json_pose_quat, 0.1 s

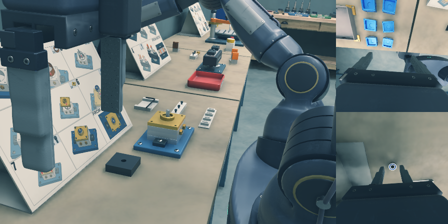R 598 -292 35, 0 0 -100, 1 -100 0, 44. L 303 385 284, 0 0 -100, 0 -100 0, 110. Base. Camera 167 625 402, 23 -90 -36, -96 -27 7
{"right": {"position": [0.598, -0.292, 0.035], "rotation": [0.002, 1.000, 0.005, 0.001], "gripper": 0.044}, "left": {"position": [0.303, 0.385, 0.284], "rotation": [0.000, 1.000, 0.000, -0.001], "gripper": 0.110}, "base": [0.000, 0.000, 0.000]}

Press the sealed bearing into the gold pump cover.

{"right": {"position": [0.598, -0.293, 0.034]}, "left": {"position": [0.303, 0.385, 0.283]}}
